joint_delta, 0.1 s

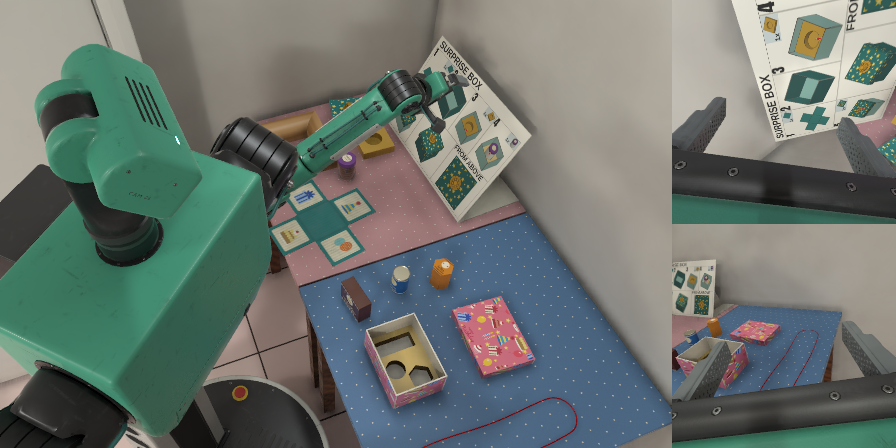R joints 0 27 -19 115 -84 44 -70, 487 -71 1025, 36 93 -7, 93 -35 7, 110. L joints -21 25 65 119 12 -76 -96, 237 807 1080, 27 78 -57, -66 -28 -70, 110. Torso joints 768. Base. Camera 450 -273 2010, -25 55 -80, 91 41 0

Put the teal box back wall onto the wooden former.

R500500500501499500502500 L476479507494552453653500 T499 B500500500
